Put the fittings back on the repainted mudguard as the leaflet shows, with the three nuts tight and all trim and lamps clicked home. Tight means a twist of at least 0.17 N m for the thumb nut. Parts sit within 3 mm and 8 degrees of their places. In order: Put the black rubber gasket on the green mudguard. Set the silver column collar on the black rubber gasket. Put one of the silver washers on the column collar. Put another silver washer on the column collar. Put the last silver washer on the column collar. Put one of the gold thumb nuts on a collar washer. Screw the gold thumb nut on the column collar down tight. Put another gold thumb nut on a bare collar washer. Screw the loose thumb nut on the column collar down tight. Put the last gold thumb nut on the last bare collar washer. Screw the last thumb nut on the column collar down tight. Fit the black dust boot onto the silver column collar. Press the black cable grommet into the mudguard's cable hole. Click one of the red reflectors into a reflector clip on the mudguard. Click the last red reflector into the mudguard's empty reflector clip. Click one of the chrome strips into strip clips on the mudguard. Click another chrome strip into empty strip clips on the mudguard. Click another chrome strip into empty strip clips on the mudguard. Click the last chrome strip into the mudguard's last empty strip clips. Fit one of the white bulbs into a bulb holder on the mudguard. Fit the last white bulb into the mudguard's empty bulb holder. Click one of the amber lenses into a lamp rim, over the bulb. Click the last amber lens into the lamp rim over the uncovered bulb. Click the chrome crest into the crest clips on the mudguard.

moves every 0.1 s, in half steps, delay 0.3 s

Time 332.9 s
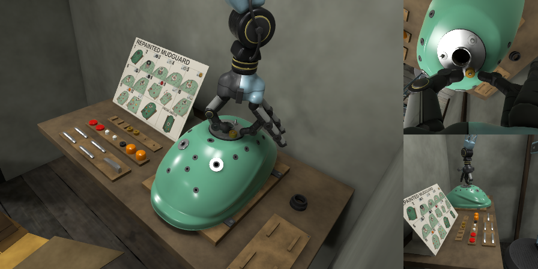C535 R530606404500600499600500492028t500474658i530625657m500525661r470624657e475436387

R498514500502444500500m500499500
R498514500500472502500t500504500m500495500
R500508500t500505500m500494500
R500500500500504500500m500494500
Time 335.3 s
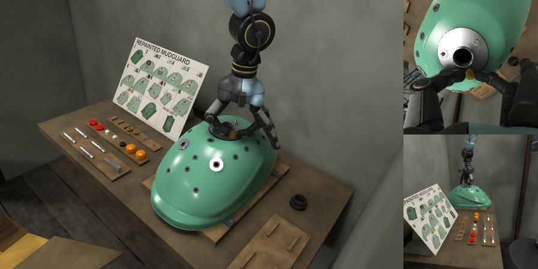C535 R530608404500600500600500493018t500477657i530610668m500518661r470611668e476437387

Rt500497500i500510492m500503500r500509493
Rt500501500i500508494
hold
R500500500500480500500i500502498r500505496
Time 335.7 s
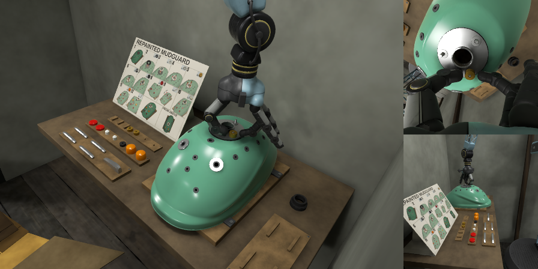C535 R530608404500600500600500493031t500471658i530618662m500525660r470618663e476438387

R498500502500448500500r500504496
R500500502500430500500i500501499r500503497
R500500502500424500500i500503497
R500500500500424500500i500503497
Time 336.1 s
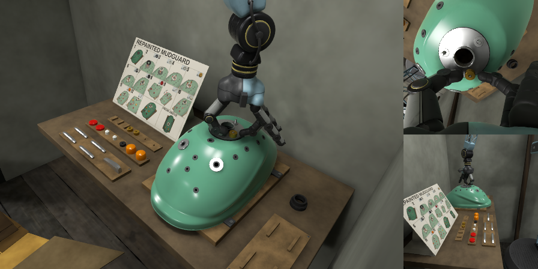C535 R530608404500600500600500505029t500473658i530623658m500525660r470622659e477437387

R498498500500426500500i500503497
R500498500500448500500t500504500m500497500
R500500500t500505500m500495500
R500502500500500500500
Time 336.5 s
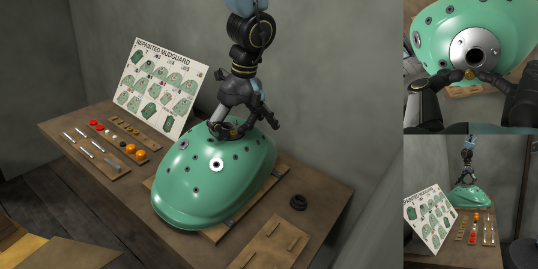C535 R530608404500600500581500559029t500473658i530621661m500525660r470624657e481437381

R500500500500506500500t500504500m500495500
R500498500500508500500t500498500m500495500
R500500500500508500500m500495500
R502500500500518500500t500499499m500499500
